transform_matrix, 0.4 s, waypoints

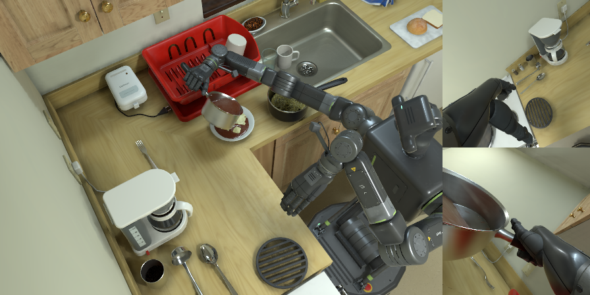R 478 -686 178, 82 24 -52, 39 43 81, 0, tips 64 95 80, 22 30 65, 5 34 68, -11 35 64, -28 39 63. L 435 -41 375, 0 0 -100, -100 0 0, 96, tips 15 12 123, 21 -106 124, 4 -106 125, -13 -107 122, -28 -104 102. Camera 840 324 1485, -22 -48 -85, -86 50 -6
right matrix: -0.424 0.391 0.817 0.478 0.868 0.434 0.242 -0.686 -0.260 0.812 -0.523 0.178; gripper: 0.000; thumb: 0.064 0.095 0.080; index: 0.022 0.030 0.065; middle: 0.005 0.034 0.068; ring: -0.011 0.035 0.064; little: -0.028 0.039 0.063
left matrix: 0.000 -1.000 -0.002 0.435 -1.000 0.000 0.004 -0.041 -0.004 0.002 -1.000 0.375; gripper: 0.096; thumb: 0.015 0.012 0.123; index: 0.021 -0.106 0.124; middle: 0.004 -0.106 0.125; ring: -0.013 -0.107 0.122; little: -0.028 -0.104 0.102

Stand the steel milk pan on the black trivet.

right matrix: -0.428 0.406 0.808 0.477 0.874 0.415 0.255 -0.685 -0.232 0.815 -0.532 0.180; thumb: 0.064 0.096 0.080; index: 0.022 0.034 0.064; middle: 0.005 0.037 0.063; ring: -0.011 0.036 0.061; little: -0.028 0.039 0.061
left matrix: 0.000 -1.000 -0.002 0.435 -1.000 0.000 0.003 -0.041 -0.003 0.002 -1.000 0.375
